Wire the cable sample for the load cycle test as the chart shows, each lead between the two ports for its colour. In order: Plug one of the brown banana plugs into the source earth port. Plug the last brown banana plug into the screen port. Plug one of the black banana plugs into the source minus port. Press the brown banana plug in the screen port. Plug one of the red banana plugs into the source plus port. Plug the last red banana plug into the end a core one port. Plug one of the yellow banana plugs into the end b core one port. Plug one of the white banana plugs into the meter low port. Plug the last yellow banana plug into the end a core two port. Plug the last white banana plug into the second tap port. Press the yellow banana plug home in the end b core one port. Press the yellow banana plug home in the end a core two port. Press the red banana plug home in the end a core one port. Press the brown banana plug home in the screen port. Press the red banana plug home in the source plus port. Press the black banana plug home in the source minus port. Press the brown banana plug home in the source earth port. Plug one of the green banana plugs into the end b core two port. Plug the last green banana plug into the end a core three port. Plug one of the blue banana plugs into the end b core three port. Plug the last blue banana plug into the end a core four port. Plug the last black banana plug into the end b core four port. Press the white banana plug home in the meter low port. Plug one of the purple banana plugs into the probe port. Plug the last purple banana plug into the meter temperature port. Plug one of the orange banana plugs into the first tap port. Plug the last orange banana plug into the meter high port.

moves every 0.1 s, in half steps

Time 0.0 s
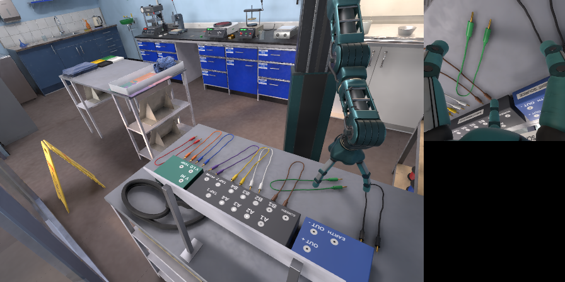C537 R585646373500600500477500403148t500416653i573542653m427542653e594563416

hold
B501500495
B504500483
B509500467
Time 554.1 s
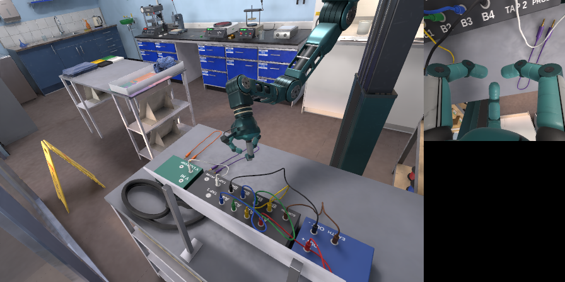C537 R511631396500600500484499599024t500480636i518510636m482510637e559597449

hold
hold
hold
hold
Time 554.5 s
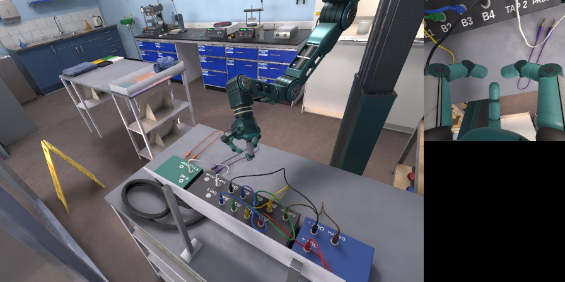C537 R511631396499600501484499599024t500480636i518510636m482510637e559597449

hold
hold
hold
R504498498 B500500499
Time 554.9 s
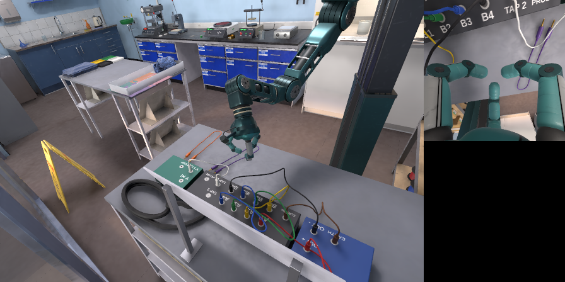C537 R511631396500600500484499599024t500480636i518510636m482510637e559597449

R504500494500498500500 B500500497
R502500494 B500500495
R502500494 B500500492
R507500492500498500500 B500500489
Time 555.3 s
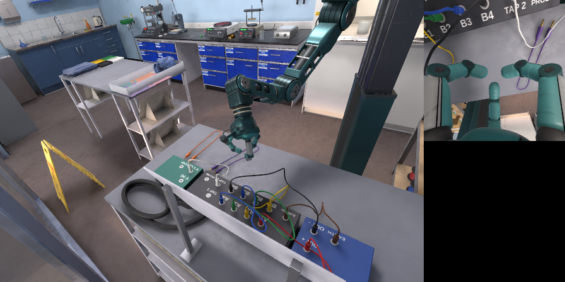C537 R510631396500600500485499599024t500480636i518510636m482510637e558596449

R511500489 B500500487
R511500485500496500500 B500500485
R514500481500496500500 B500500484
R516500477500494500500 B500500482
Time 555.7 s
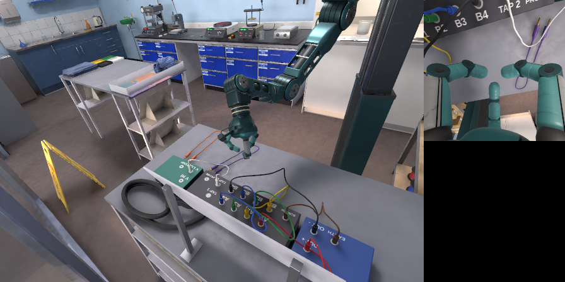C537 R509631399500600501487499599024t500480636i518510636m482510637e558596451

R518500475500494500500 B500500480
R520500473500494500500 B500500478
R522498470500494500500 B500500478
R523498466498492500500 B500500477
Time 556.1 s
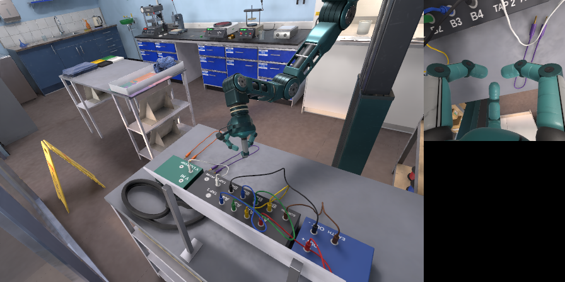C537 R508631400500600501488499599024t500480636i518510636m482510637e558595452

R525500464498490500500 B500500477
R525500464500492500500 B500500476
R527500462500492500500 B500500476
R527500462500490500500 B500500476
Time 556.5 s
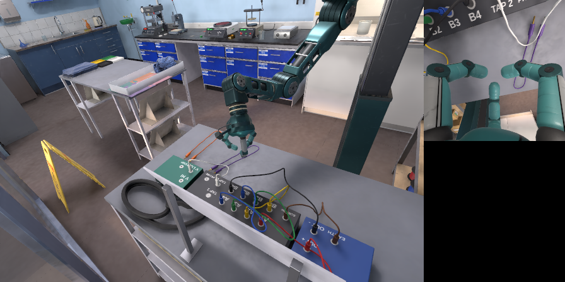C537 R507631401500600501489499599024t500480636i518510636m482510637e558594453

R527500462500490500500 B500500478
R527498462500492500500 B500500478
R525500464500492500500 B500500479
R525500464500492500500 B500500480
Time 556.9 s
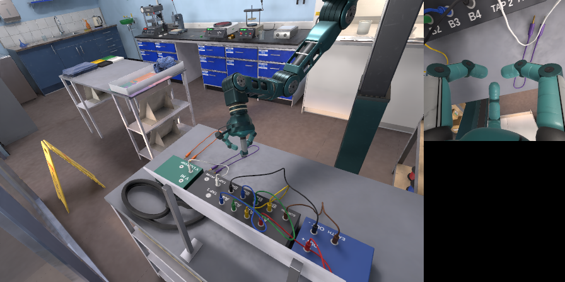C537 R507631401500600501489499599024t500480636i518510636m482510637e558593453

R525500466500492500500 B500500482
R523498468498492500500 B500500484
R520498471498492500500 B500500486
R520500473500492500500 B500500488
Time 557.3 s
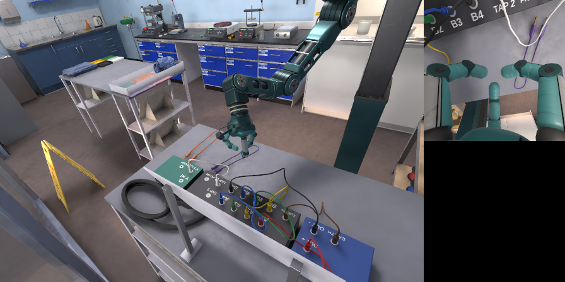C537 R508631400500600500488500599024t500480636i518510636m482510637e558592453

R516500475500494500500 B500500490
R514500479500496500500 B500500492
R511500483500496500500 B500500495
R511500487
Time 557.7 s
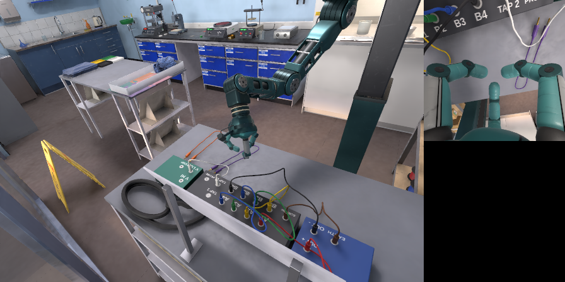C537 R509631399500600501486499599024t500480636i518510636m482510637e559591453

R511500487500498500500
R511500487500498500500 B501500500
R509500489500498500500 B502500500
R507500492 B503500500
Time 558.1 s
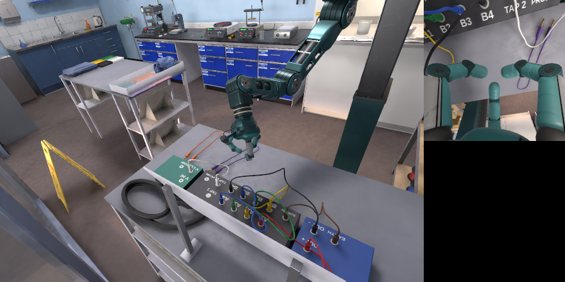C537 R511631396500600501485499599024t500480636i518510636m482510637e559591451

R506500496 B504500500
R508500497 B505500500
R508500495 B505500500
R511500493 B506500500
